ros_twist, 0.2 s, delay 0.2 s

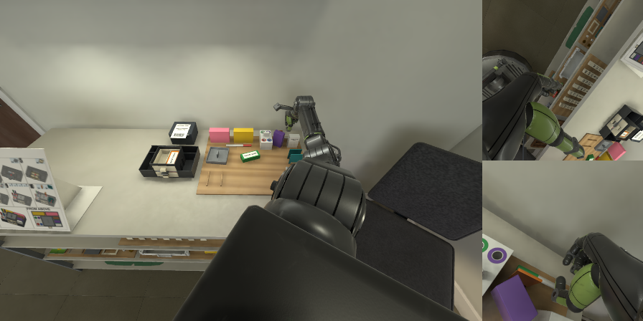R 251 -828 73, 0 0 -100, 49 -87 0, 10, tips 17 29 106, 18 65 107, 6 43 74, -10 40 66, -22 39 60. L 427 190 206, 28 -93 -24, -11 -28 95, 96, tips 15 12 123, 21 -106 124, 4 -106 125, -13 -107 122, -28 -104 102. Base. Head -58 47. Camera 63 -69 621, 36 -58 -73, -85 -53 0

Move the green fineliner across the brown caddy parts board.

right_twist: {linear: {x: -0.017, y: -0.001, z: -0.027}, angular: {x: 0.12, y: 0.02, z: -0.49}}
right_gripper: {position: 0.013}
right_thumb: {thumb_x: 0.000, thumb_y: -0.008, thumb_z: 0.001}
right_index: {index_x: 0.001, index_y: 0.005, index_z: 0.000}
right_middle: {middle_x: 0.000, middle_y: 0.000, middle_z: 0.000}
right_ring: {ring_x: 0.000, ring_y: 0.000, ring_z: 0.000}
right_little: {little_x: 0.000, little_y: 0.000, little_z: 0.000}
left_twist: {linear: {x: 0.000, y: 0.000, z: 0.000}, angular: {x: 0.00, y: 0.00, z: 0.00}}
left_gripper: {position: 0.096}
left_thumb: {thumb_x: 0.000, thumb_y: 0.000, thumb_z: 0.000}
left_index: {index_x: 0.000, index_y: 0.000, index_z: 0.000}
left_middle: {middle_x: 0.000, middle_y: 0.000, middle_z: 0.000}
left_ring: {ring_x: 0.000, ring_y: 0.000, ring_z: 0.000}
left_little: {little_x: 0.000, little_y: 0.000, little_z: 0.000}
cmd_vel: {linear: {x: 0.000, y: 0.000}, angular: {z: 0.00}}
head: {pan: 0.00, tilt: 0.00}
